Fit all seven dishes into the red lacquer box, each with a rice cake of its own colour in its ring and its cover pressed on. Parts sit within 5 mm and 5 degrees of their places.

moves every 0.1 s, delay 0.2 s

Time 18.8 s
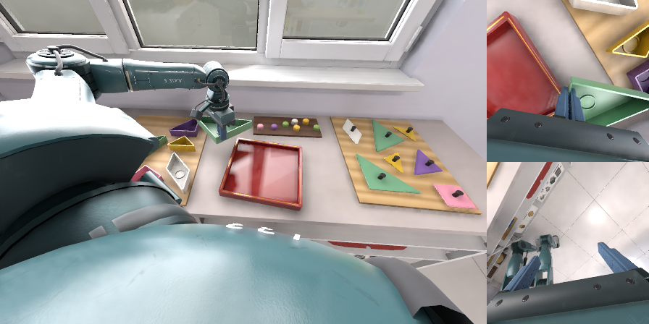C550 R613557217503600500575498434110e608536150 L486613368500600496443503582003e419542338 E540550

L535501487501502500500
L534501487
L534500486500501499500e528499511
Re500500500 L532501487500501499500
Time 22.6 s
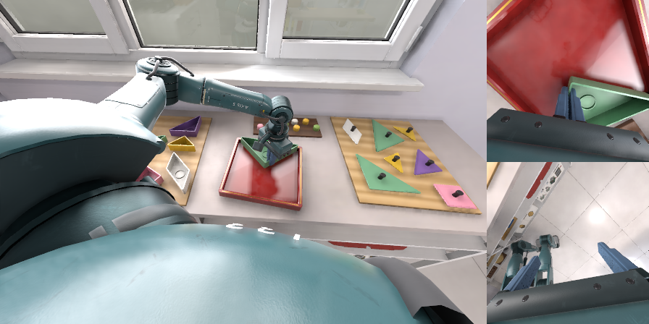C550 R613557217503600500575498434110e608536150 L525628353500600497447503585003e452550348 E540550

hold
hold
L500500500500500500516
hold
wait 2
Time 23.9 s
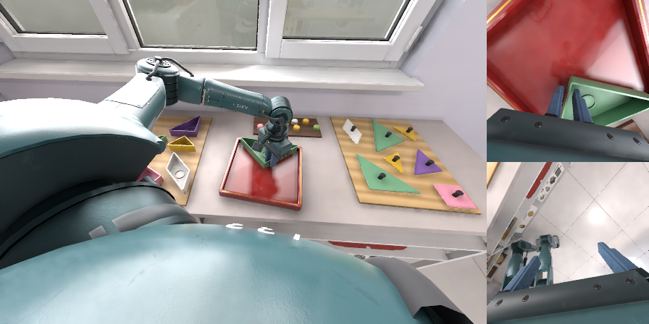C550 R613557217503600500575498434110e608536150 L525628353500600497447503585019e452550348 E540550

L500485501
L496482501
L489482502500501500500
L480484504500502500500
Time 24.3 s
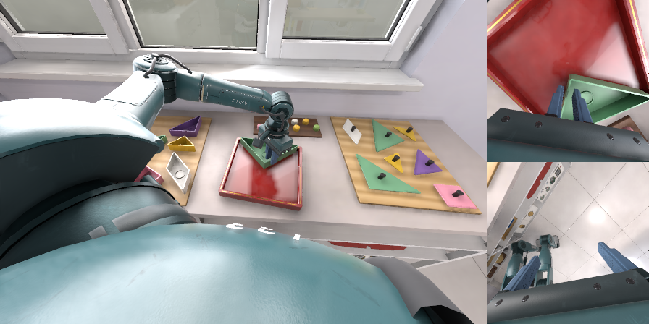C550 R613557217503600500575498434110e608536150 L525623353500600497447503585019e450547348 E540550

L471488504500502500500
L465493506500503500500
L461497508500504500500
L457498510499504501500
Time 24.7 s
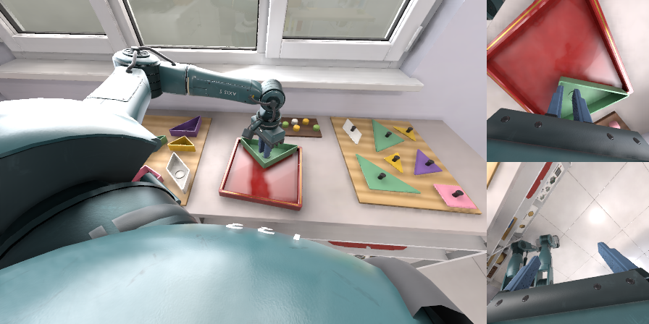C550 R613557217503600500575498434110e608536150 L515616355500600497449503586019e438544346 E540550

L455498510499504501500
L455498510500504500500
L456498509500504500500
L456497509500504500500
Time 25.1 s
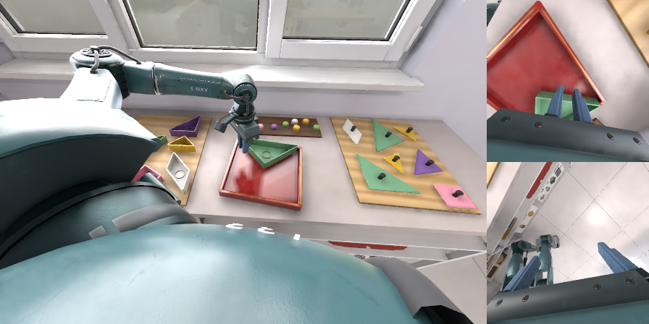C550 R613557217503600500575498434110e608536150 L496615359500600496455503589019e421543339 E540550

L457497509500504500500
L457496510500504501500
L459496510500504501500
L458498511500504500500
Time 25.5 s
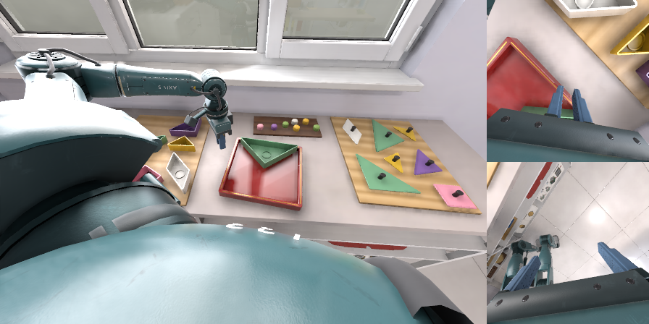C550 R613557217503600500575498434110e608536150 L479614363500600497460503592019e410542332 E540550

L457499510500504500500
L456498510500504501500
L455497510500504501500e483499479
Re500500500 L455497509500504500500e485501479
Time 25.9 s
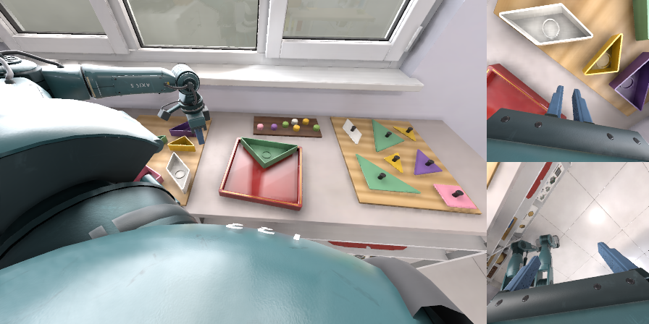C550 R613557217503600500575498434110e608536150 L458613368500600497467503594019e399539320 E540550

L454497509500504500500
L454496509500504500500
L454497508500504500504
L455498508500504500500
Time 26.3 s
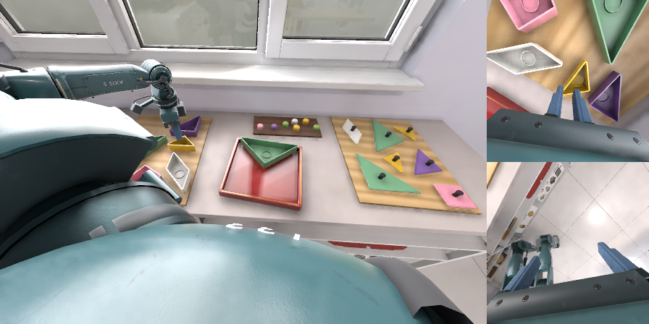C550 R613557217503600500575498434110e608536151 L438611372499600497472503596019e393539311 E540550

L456499509500504501497
L459500509500503501500
L461500509500503500500e498503495
Re500500500 L464504509500503500500
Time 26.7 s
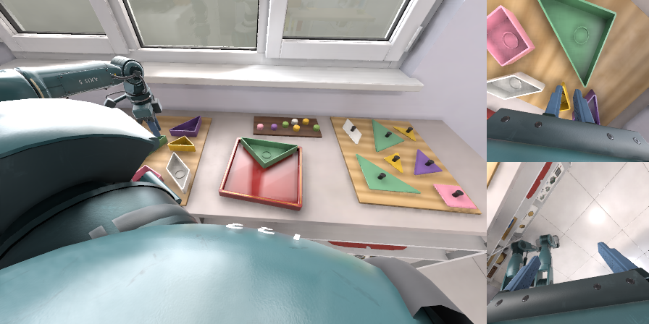C550 R613557217503600500575498434110e608536151 L420610375499600497478503597021e390538307 E540550

L469508509e501502502
Re499496499 L473513508
L478515506
L483514505501501501500
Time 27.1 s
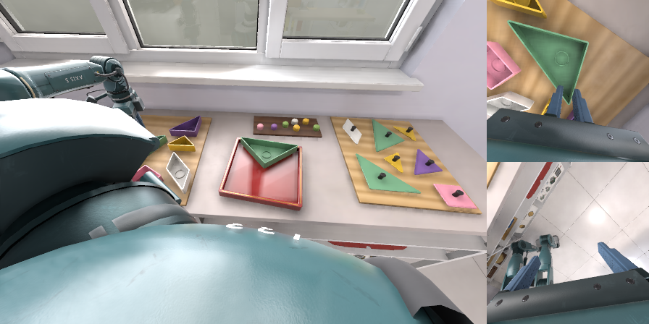C550 R613557217503600500575498434110e609536151 L403613379499600496481503598020e390539307 E540550

L487512503
L492508502500500500500
L495504501
L497501501
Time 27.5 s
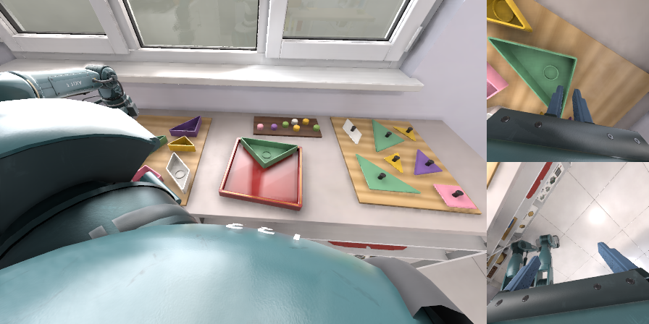C550 R613557217503600500575498434110e608535150 L396619381499600497482503598020e392539310 E540550

L498500501
hold
hold
L499502500
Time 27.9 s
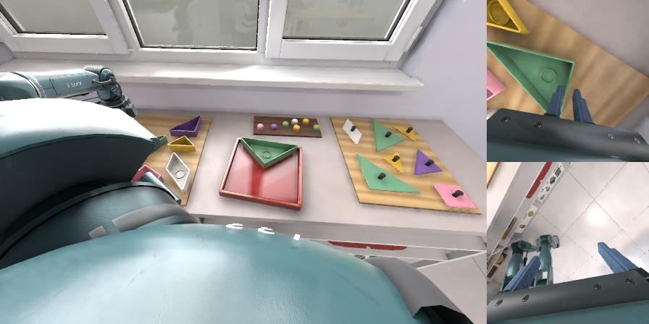C550 R613557217503600500575498434110e608536150 L395619381499600497482503598020e392539310 E540550

L499504500500500500503
L499507499
L500510498500500500496
L500512499
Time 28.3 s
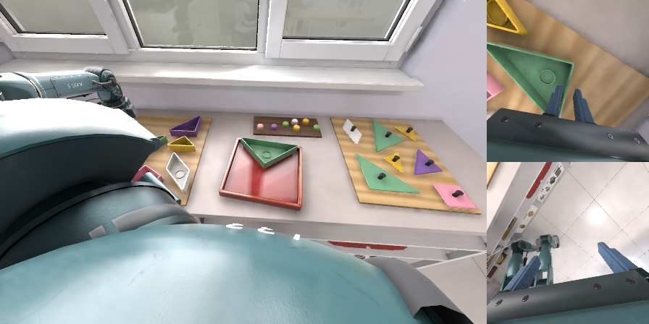C550 R613557217503600500575498434110e608536150 L395621381499600497482503598023e392539310 E540550

L499512500
L499511500
L500510499e501504502
Re500500500 L500508500
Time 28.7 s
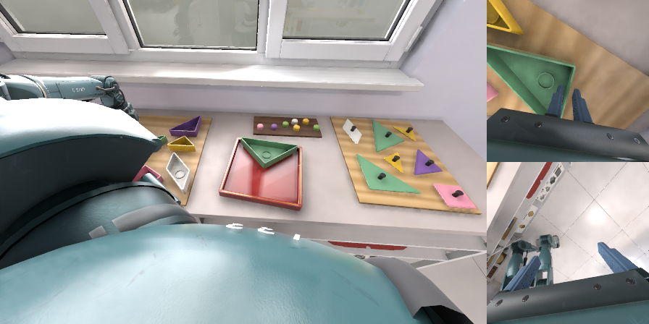C550 R613557217503600500575498434110e608536150 L394626381499600497482503598019e393540312 E540550

L500506500
hold
hold
hold
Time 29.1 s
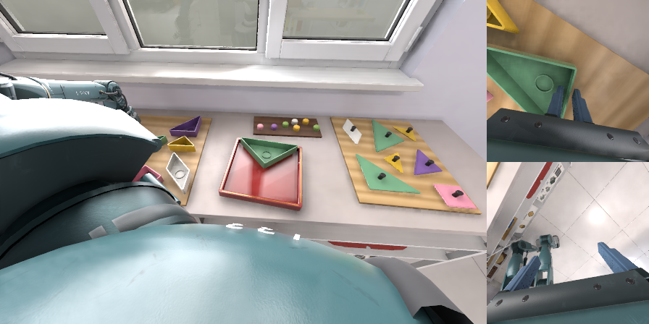C550 R613557217503600500575498434110e608536150 L394629381499600497482503598019e394540313 E540550

L500500501500501500482
hold
L500500500500500500500
hold
hold
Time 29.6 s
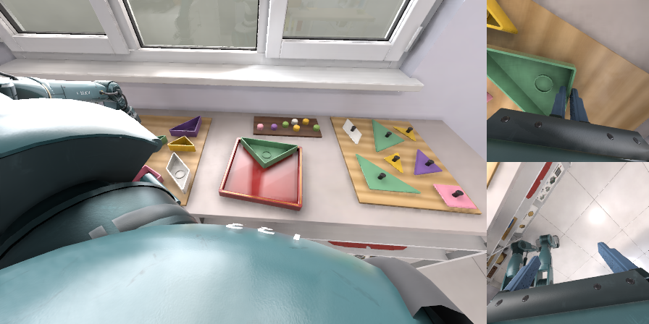C550 R613557217503600500575498434110e608536150 L394629381499600497483503598003e394540313 E540550

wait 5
L500497500
L500493500
L500489500
L501485500e496502493
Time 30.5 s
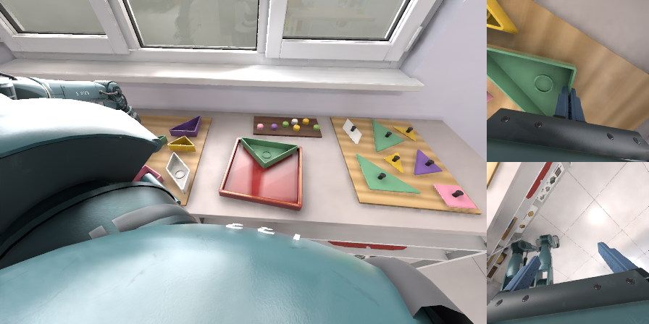C550 R613557217503600500575498434110e608536150 L394628381499600497482503598003e393540312 E540550

Re500500500 L501479499
L501476499
L503478499500502500500
L505481498500505500500
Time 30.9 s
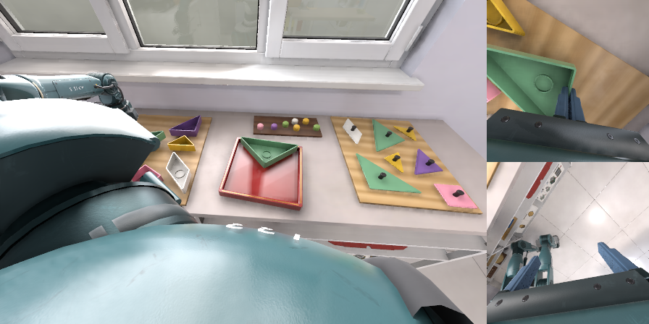C550 R613557217503600500575498434110e608535150 L394620381499600497482503598003e391539309 E540550

L510486496499508500500
L514491494499510500500e497502494
Re500500500 L520496493500514500500e497503494
L523498492500516500500
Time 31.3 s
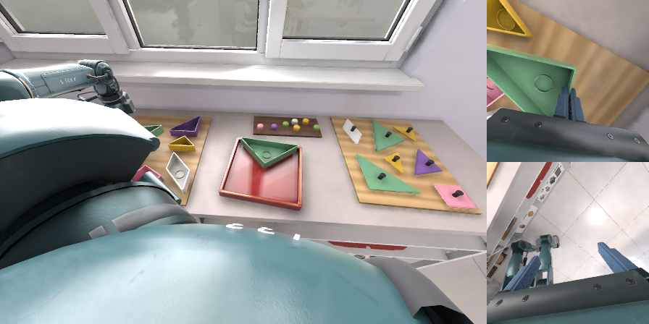C550 R613557217503600500575498434110e609536151 L398613379498600497491503600003e390539306 E540550

L524500491499517500500
L524501491499517499500
L524500491500517499500
L524499491500518500500
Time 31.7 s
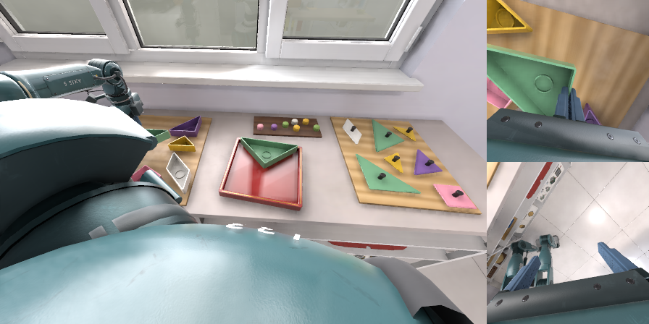C550 R613557217503600500575498434110e608536150 L406613376497600497513503599003e389539305 E540550

L524499492500518500500
L524499493499517500500
L525499493499517500500
L525500493499517500500
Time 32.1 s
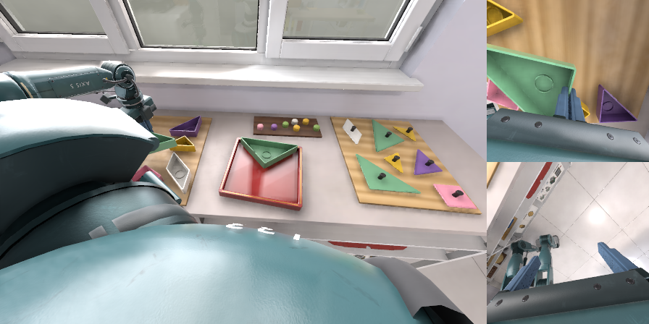C550 R613557217503600500575498434110e608536150 L418613372497600499542503591003e389538305 E540550

L524500493500517499500e502504504
Re500500500 L522499493500517499500
L523498492500517500500
L525498491499517500500
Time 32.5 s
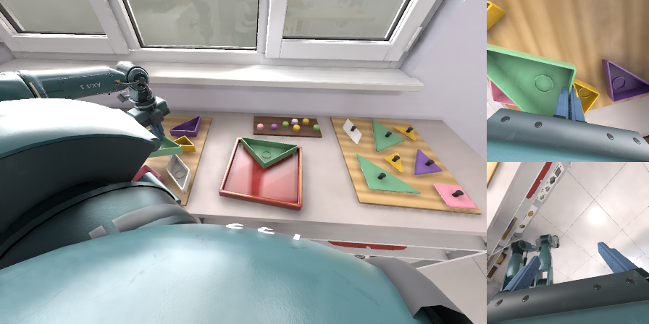C550 R613557217503600500575498434110e609536151 L427612369497600499561503579003e390538306 E540550

L525500490499518500500
L524500490500517500500
L524500491500517500500
L524500492500517500500
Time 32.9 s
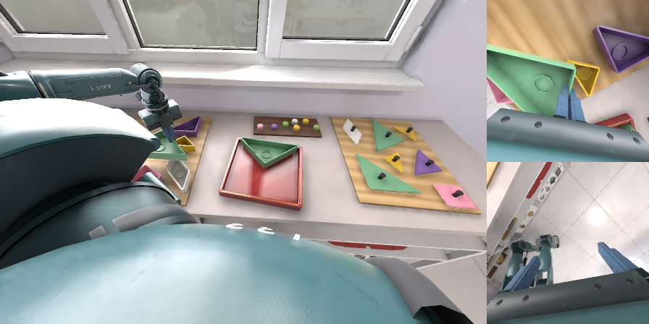C550 R613557217503600500575498434110e608536150 L439612364497600499582503557003e392538310 E540550

L524500492500518500500
L524499491500517500500
L525499491499517500500
L524500492500518500500
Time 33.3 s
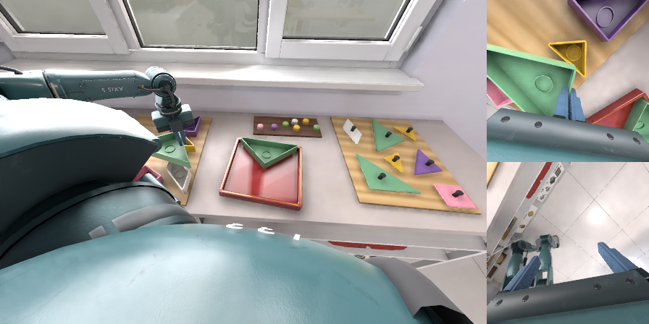C550 R613557217503600500575498434110e608536150 L449613360497600501594503533003e394539314 E540550

L524500492500518500500
L523499492500517500500
L524498491500517501500
L525498490500517501500
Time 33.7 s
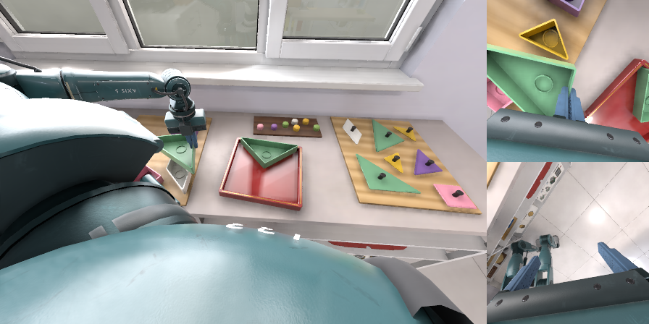C550 R613557217503600500575498434110e608536150 L460612357497600502600503507003e398539319 E540550

L525499491500517500500
L524500491499517500500
L524500491500517500500
L524500492500518500500
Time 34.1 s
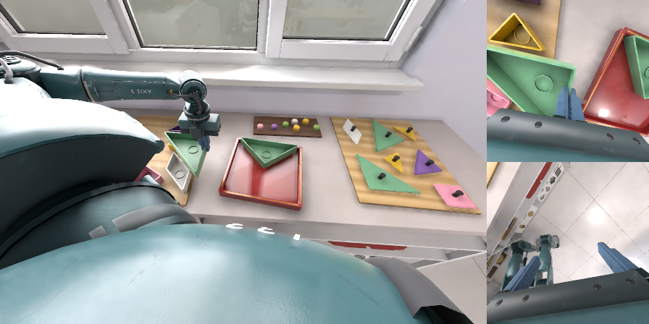C550 R613557217503600500575498434110e608536150 L470612353497600503598503480003e404541326 E540550

L523499492500518500500
L523499491500517500500
L524499491500517500500e517500515
L524499491500517500500e520498515
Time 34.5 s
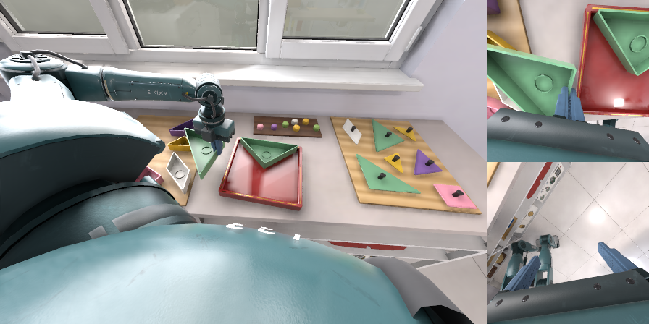C550 R613557217503600500575498434110e608536150 L480612349498600503589503455003e411542332 E540550

L524499491500517500500
L524500491500517500500
L524501492500517500500
L523502494500516500500
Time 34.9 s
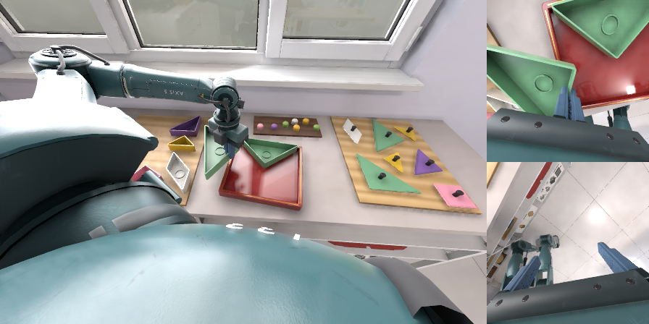C550 R613557217503600500575498434110e609536151 L491612345499600503574503433003e420542338 E540550

L522503494500513500500
L520505493500510500500
L517507494500507500500
L513509495500504500500
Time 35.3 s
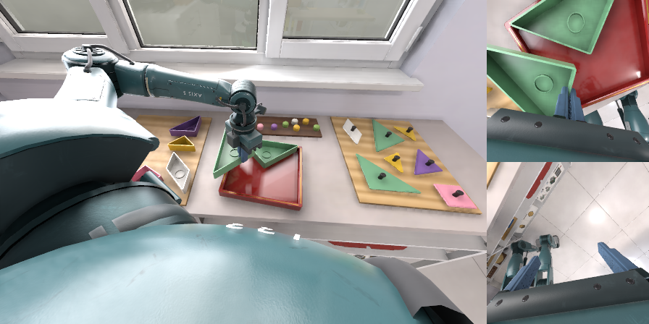C550 R613557217503600500575498434110e609536151 L501613342500600503558503418003e429543343 E540550

L509508497
L506507499
L503505499501500500500
L502502500
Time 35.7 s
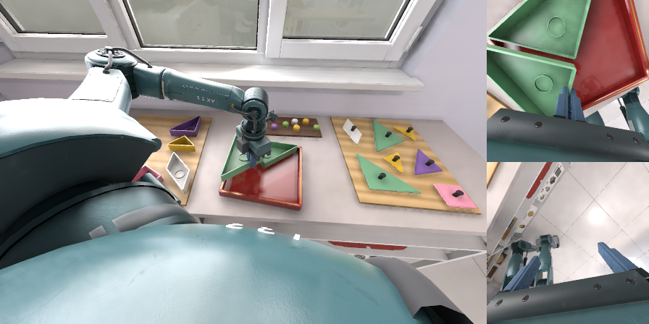C550 R613557217503600500575498434110e608536151 L506617341500600503553503415003e434545345 E540550

L501501500
hold
hold
hold
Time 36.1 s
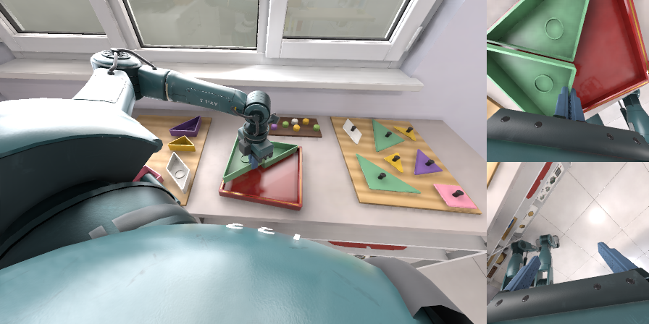C550 R613557217503600500575498434110e608536151 L507618341500600504553503415003e435545345 E540550

hold
L499501500
L499503500
L499505500
L499506500
L499508500
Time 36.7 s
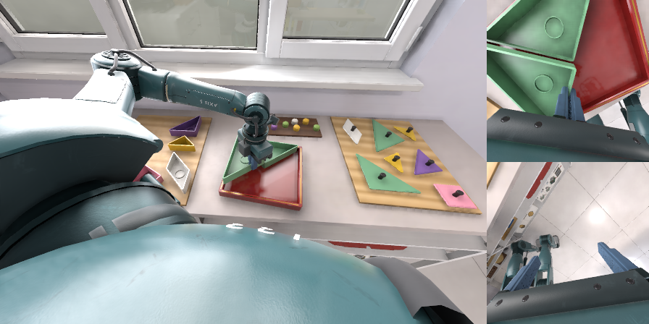C550 R613557217503600500575498434110e609536151 L506620341500600504553503415003e434546345 E540550

L500509500
L501509500
L501508501
L500508501
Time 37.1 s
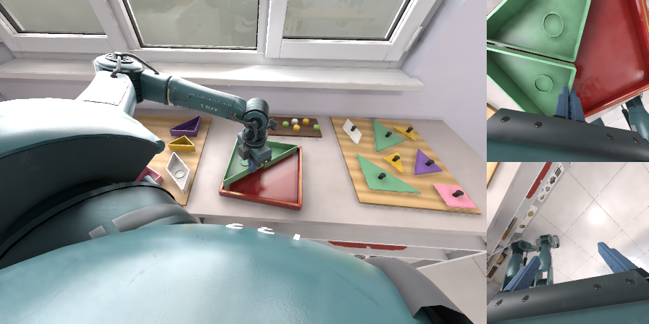C550 R613557217503600500575498434110e609536151 L506623341500600504553503415003e435547345 E540550

L500507500
L500506500
L500504501
L500502501
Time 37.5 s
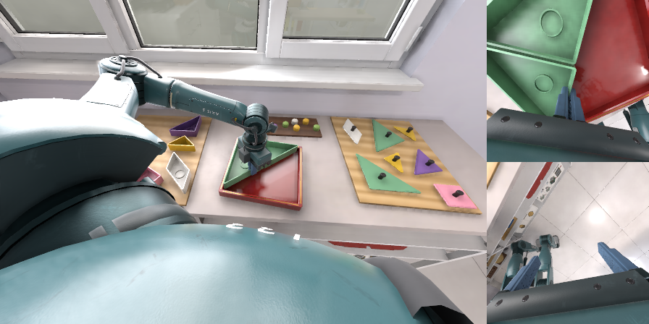C550 R613557217503600500575498434110e609536151 L507627341500600504553503415003e436548345 E540550

L499501500
L499501500
hold
hold
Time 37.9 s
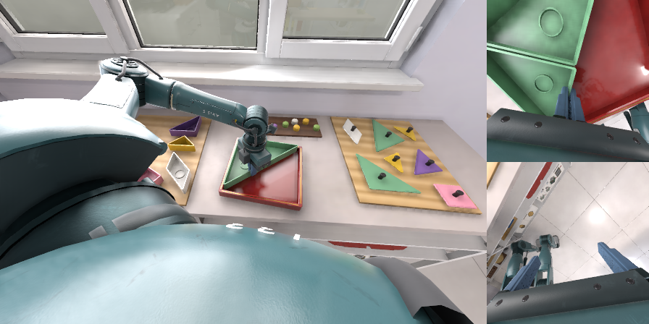C550 R613557217503600500575498434110e609536151 L506628341500600504553503415003e436549345 E540550

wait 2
L499500501
L499501502500499500500
hold
L500501500
L500501500
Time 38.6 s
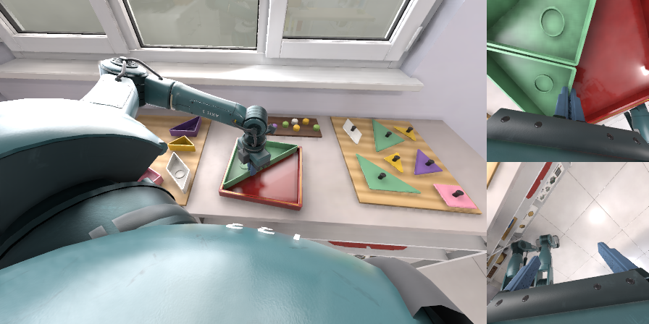C550 R613557217503600500575498434110e609536151 L506628341500600503553503416003e435549345 E540550

hold
hold
hold
L500501501500500500516
hold
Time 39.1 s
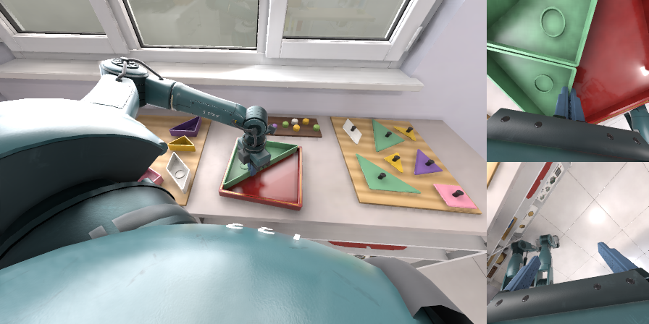C550 R613557217503600500575498434110e608536151 L506628341500600504554503416003e436549345 E540550

hold
hold
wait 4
L500497499
L500494499
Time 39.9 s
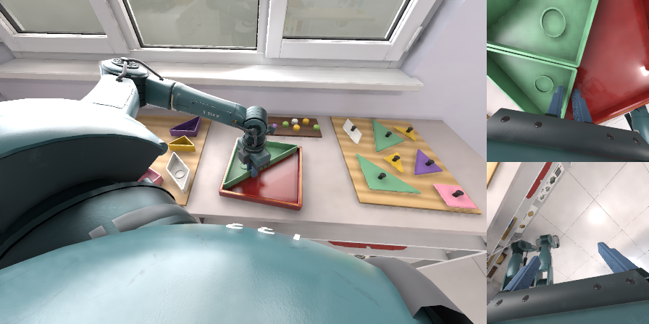C550 R613557217503600500575498434110e609536151 L506629342500600504554503416019e436549345 E540550

L499489500
L498485500
L498482501500498500500
L497482502500496500500
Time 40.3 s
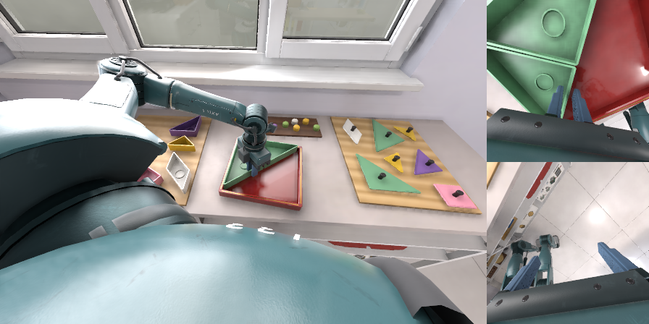C550 R613557217503600500575498434110e608536151 L506626341500600504554503416019e435548345 E540550

L493484505500493500500e491490498
Re500499499 L488487508500490500500
L484491510500487500500
L481495511500485500500
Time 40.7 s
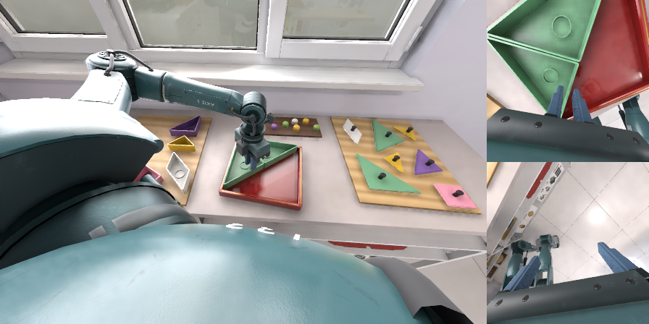C550 R613557217503600500575498434110e609536151 L504617343500600504560503420019e430543343 E540550

L480498512500483500500
L479499512500482500500
L479499512500482500500
L480499513500482500500
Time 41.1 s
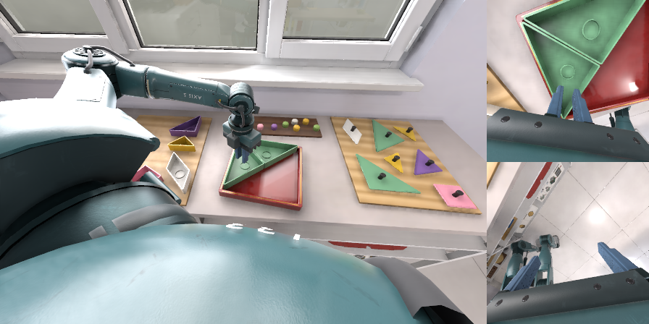C550 R613557217503600500575498434110e608536150 L497616347499600504575503434019e424543341 E540550

L480499514500483501500
L480498514500483501500
L480499513500482500500
L481500513500482500500
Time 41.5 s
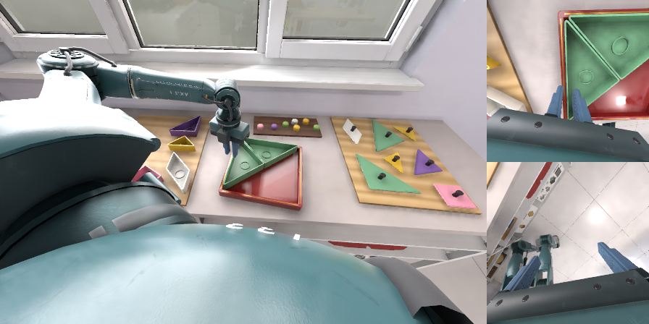C550 R613557217503600500575498434110e608536150 L487615353498600503592503460019e415542335 E540550

L481499513500482500500
L480498513500483500500
L480498513500483500500
L479498513500482500500
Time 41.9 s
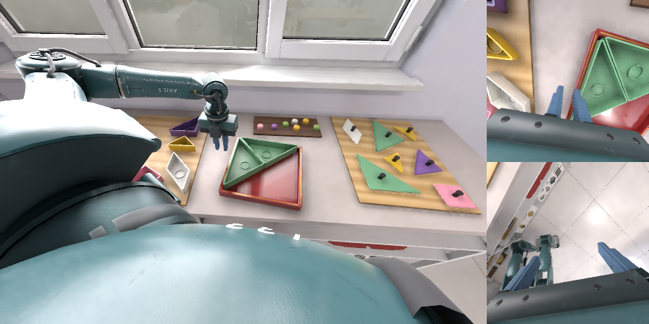C550 R613557217503600500575498434110e608536150 L478615359497600502599503486019e410542332 E540550

L479499512500482500500
L479499512500483500500
L480498512500483500500
L481497512500483500500
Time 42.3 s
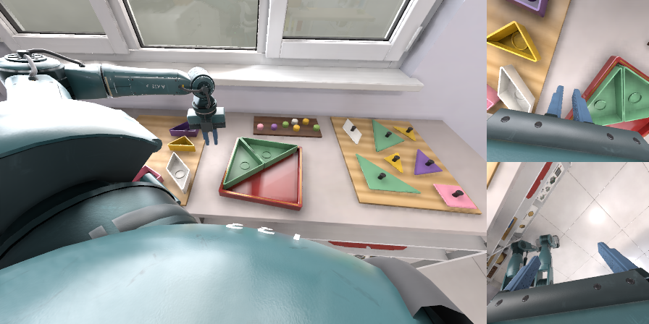C550 R613557217503600500575498434110e608536151 L469614364497600501599503513019e406541328 E540550

L480498512500483500500
L480499512500482500505
L480499512500482501500
L480500512500483501497
